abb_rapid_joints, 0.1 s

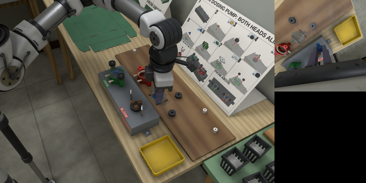R joints -29 107 84 110 72 90 -60, 642 -215 145, -1 0 -100, -36 -93 0, 15. Torso joints 630. Base. Camera 350 -630 706, 32 60 -73, 89 -46 0
MoveAbsJ [-29.0,106.9,83.9,109.6,71.6,90.0,-60.2], vmax, fine, tool0;
g_MoveTo 14.7;
Set_torso [629.7];
Set_base [0.0,0.0,0.0];

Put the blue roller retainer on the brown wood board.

MoveAbsJ [-21.6,104.9,86.7,99.9,74.6,90.5,-52.9], vmax, fine, tool0;
g_MoveTo 10.9;
Set_base [-0.1,0.0,0.0];
